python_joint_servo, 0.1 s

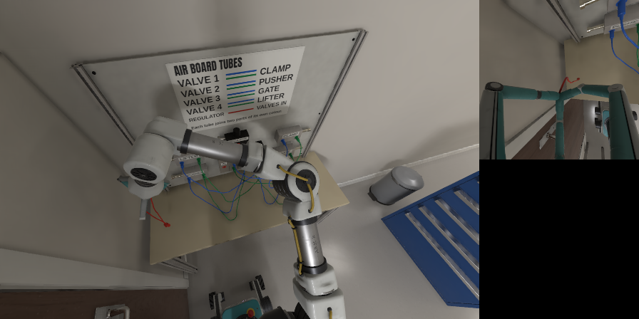R joints 134 9 -83 74 -64 82 18, 534 213 320, 20 42 -89, -55 -70 -46, 0, tips 0 -6 168, 5 4 168, -4 4 168. Torso joints 203. Base. Head -16 53. Camera 220 -24 864, 57 -17 -80, -28 -96 0
arm.servo_j([2.342, 0.163, -1.457, 1.284, -1.119, 1.426, 0.308])
arm.gripper.move(0.000)
arm.move_thumb(0.000, -0.006, 0.168)
arm.move_index(0.005, 0.004, 0.168)
arm.move_middle(-0.004, 0.004, 0.168)
torso.move(0.203)
base.move(0.000, 0.000, 0.000)
head.move(-0.287, 0.930)

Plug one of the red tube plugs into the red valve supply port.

arm.servo_j([2.329, 0.124, -1.460, 1.247, -1.131, 1.405, 0.285])
arm.move_thumb(0.000, 0.001, 0.164)
arm.move_index(-0.003, -0.001, 0.163)
arm.move_middle(0.002, -0.001, 0.164)
head.move(-0.288, 0.931)
